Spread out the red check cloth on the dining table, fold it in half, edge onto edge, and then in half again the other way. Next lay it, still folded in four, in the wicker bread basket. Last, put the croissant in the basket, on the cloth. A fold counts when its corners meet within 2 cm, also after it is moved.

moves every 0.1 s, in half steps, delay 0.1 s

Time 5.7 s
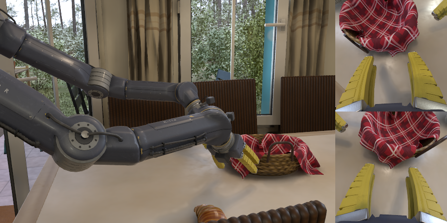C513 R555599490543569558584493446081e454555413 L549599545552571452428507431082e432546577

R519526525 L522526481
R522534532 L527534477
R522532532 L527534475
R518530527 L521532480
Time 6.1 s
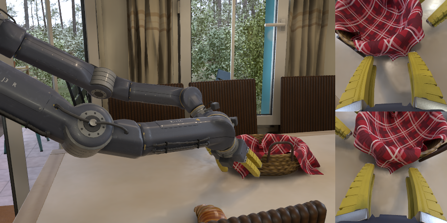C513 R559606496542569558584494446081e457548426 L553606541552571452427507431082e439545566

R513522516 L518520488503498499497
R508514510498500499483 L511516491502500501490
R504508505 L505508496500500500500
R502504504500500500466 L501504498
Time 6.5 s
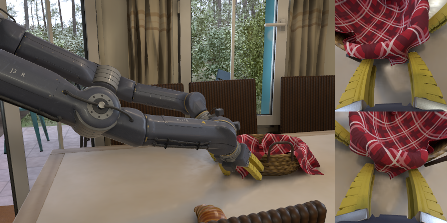C513 R561609499543569558584493446081e459543433 L556609539552571452428507431082e442542560

R500504500 L499504502
R500506500500502500460 L500504500500500500490
R501506498498502499460 L502504501500500500490
R501508498498500499490 L502506501502500501490
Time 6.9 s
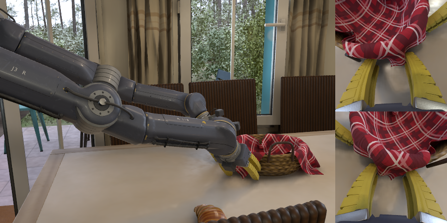C513 R561609500543569558584494446054e460541435 L556609539552570452428507431065e443542559

R502510497498500499490 L502508501503500499490
R501510498498500499490 L500508500501500498490
R501510498498500499490 L500508500501500498490
R497508501498500499490 L502506501501500498490
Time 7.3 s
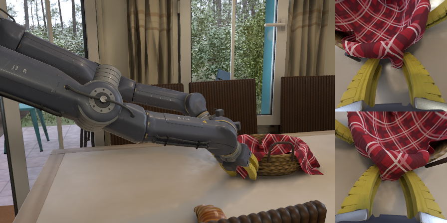C513 R561609499542569558584494446043e460540436 L556609539552571452428506431051e443542559

R501506498498500499490 L502504501503502499490
R502504497499500497490 L502502501503502499490
R501504498498498496490 L502502501501500498490
R501502498498498496490 L500500500501500498490
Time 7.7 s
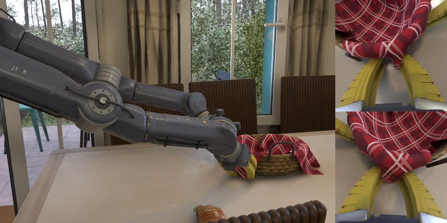C513 R561609499543569558584494446035e460541435 L556609539552571452428506431035e444541558

R500502500498500499490 L500500500501500498490
R501500498500500500490 L501498498501500498490
R501500498500500500490 L501498498501500498490
R500498500498500499490 L502496501500500500490
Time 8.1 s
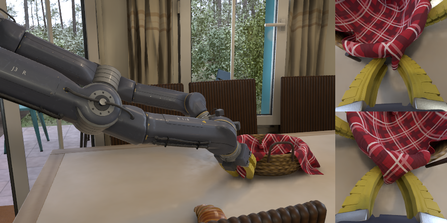C513 R561609499543569558584494446027e460541435 L556609539552571453428507431017e442542560

R499496502498500499490 L500496500500500500492
R500496500500500500490 L500494500500500500494
R500498500500500500492 L500498500500500500495
R500498500501500498491
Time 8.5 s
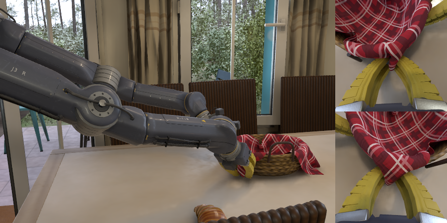C513 R561608499543570558584493446018e459542434 L556608539552571453428507431003e442542560

R500500500501500498491
R501500498500500500495
hold
R500498500500500500495
